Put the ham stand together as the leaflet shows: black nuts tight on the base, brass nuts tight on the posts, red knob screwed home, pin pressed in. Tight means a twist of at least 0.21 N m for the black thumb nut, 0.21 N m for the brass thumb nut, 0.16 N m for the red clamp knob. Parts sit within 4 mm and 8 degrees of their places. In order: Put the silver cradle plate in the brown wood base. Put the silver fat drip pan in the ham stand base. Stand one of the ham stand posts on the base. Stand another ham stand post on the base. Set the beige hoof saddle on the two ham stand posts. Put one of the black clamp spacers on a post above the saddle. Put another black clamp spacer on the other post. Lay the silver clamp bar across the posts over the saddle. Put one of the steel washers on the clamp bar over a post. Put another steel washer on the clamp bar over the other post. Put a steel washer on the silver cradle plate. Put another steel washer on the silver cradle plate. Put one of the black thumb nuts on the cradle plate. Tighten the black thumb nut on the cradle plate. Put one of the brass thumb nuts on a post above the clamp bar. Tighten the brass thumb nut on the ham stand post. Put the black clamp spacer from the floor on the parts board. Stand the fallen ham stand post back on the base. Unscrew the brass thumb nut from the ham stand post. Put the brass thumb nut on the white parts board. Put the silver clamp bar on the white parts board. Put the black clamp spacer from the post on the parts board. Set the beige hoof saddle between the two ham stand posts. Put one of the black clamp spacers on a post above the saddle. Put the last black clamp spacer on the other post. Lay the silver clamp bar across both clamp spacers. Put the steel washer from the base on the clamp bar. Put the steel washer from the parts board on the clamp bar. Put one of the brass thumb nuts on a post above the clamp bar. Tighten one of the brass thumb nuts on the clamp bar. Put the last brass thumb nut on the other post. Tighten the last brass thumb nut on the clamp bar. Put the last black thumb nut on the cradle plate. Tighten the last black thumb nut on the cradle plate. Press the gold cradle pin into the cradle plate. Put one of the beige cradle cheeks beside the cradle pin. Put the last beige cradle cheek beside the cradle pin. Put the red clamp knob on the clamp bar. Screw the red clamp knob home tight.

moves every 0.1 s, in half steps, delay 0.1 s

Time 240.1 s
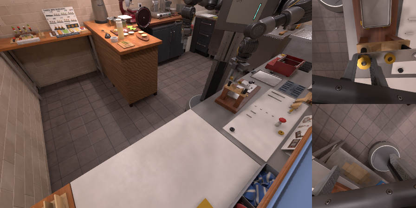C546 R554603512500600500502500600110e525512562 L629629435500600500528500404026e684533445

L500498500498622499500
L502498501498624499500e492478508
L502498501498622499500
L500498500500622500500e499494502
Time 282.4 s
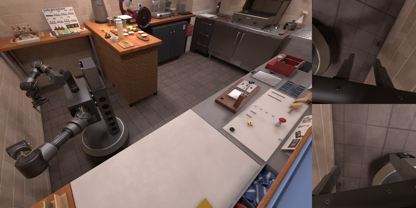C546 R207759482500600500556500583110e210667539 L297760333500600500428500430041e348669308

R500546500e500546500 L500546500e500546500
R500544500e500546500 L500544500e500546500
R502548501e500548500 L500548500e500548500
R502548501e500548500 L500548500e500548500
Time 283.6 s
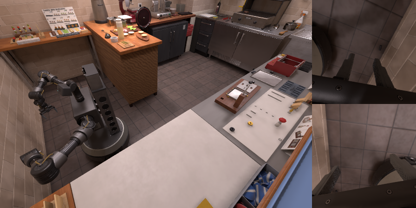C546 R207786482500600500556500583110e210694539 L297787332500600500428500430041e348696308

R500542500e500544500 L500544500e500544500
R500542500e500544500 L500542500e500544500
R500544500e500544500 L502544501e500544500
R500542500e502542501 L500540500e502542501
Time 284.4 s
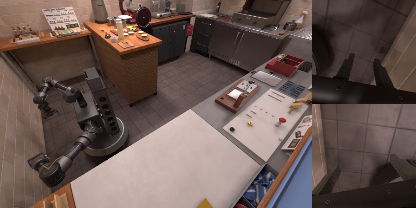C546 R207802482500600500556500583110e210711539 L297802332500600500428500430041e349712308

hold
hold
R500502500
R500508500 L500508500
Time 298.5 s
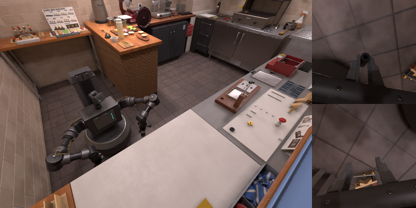C546 R375830362500600500513500599050e324735336 L466828449500600500512500401016e495732492

R498500499 B496499552
B496499546
B497500540
L499500497 B497500535
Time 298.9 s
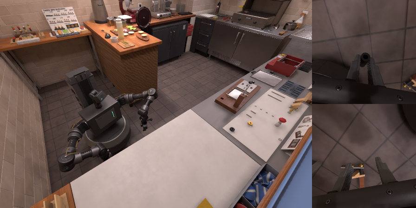C546 R391830369500600500499500600050e344735336 L468828467500600500527500404016e491732515

B498500530
B498500525
B499500519
R498500499 B499500513
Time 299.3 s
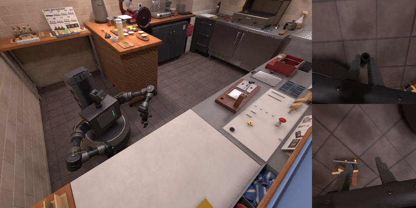C546 R399830373500600500491500600050e357735337 L468828478500600500534500406016e487732528

R498500499500502500500 L501498498 B499500507
hold
hold
hold
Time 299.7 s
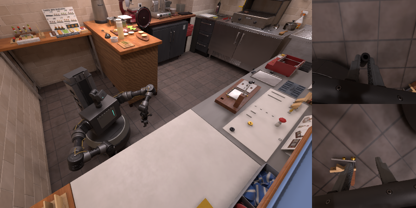C546 R401830374500600500490500599050e360735337 L468828480500600500536500407016e485732532

R514508493499502497496
R530518484500506494500
R553532470501512487500
R569542459501514483500
R584550453500516478500
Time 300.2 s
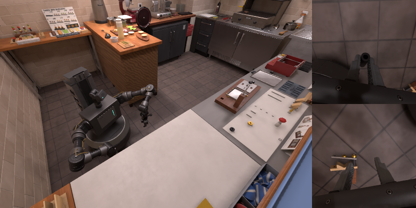C546 R406833372504600500493500600046e361738337 L468828480500600500536500407016e485732532

R590554449500518478500
R593554447498520478500e518548499
R593554447498520478500e523548503
R594554446497520477500e526548506
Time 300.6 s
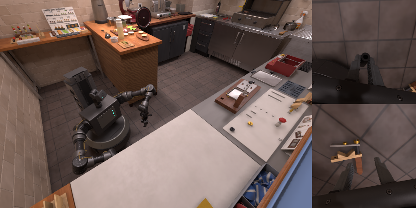C546 R423844362517599499505500600046e363748336 L468828480500600500536500407016e485732532

R593554447497518477500
R590560449497518477500
R581568456496516479500
R559580468497512486500
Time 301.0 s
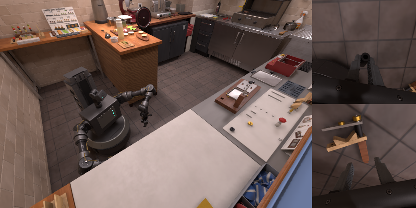C546 R441855352530595495518500598046e369759337 L468828480500600500536500407016e485732532

R540584482497506490500
R521570491
R512548498
R504524500
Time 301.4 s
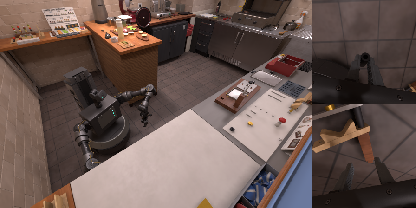C546 R449870347536593492523500597046e374771341 L468828480500600500536500407016e485732532

hold
hold
hold
R500500500
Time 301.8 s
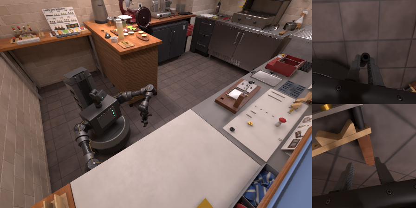C546 R450873347537593491523500597046e374774341 L468828480500600500536500407016e485732532

R500502500
R500514504
R500528511500498500500
R500544515500496500500
R501548513500496500500
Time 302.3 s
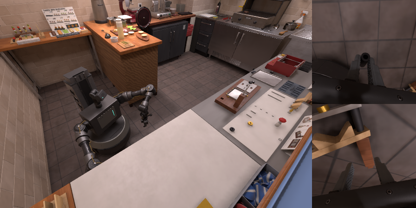C546 R450876349537593492522500597046e375776342 L468828480500600500536500407016e485732532

R501546509
R500534504
R499520502
hold
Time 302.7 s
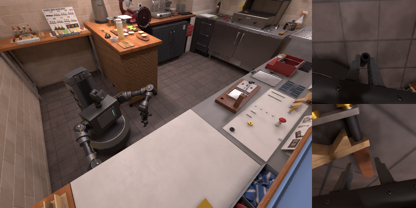C546 R450884350537593492521500598046e376782344 L468828480500600500536500407016e485732532

hold
hold
R499514502
R499528502
R499536502
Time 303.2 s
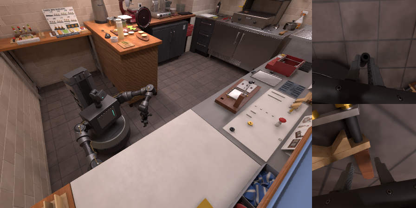C546 R450886350537593492521500598046e376783345 L468828480500600500536500407016e485732532

R501530498
R500528500
R500526500
R500516500
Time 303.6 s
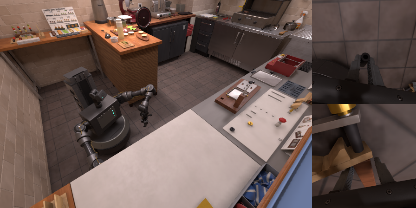C546 R450893350537593492521500598046e377788347 L468828480500600500536500407016e485732532

R500506500
hold
R500498500500498500460
R500498500500498500460
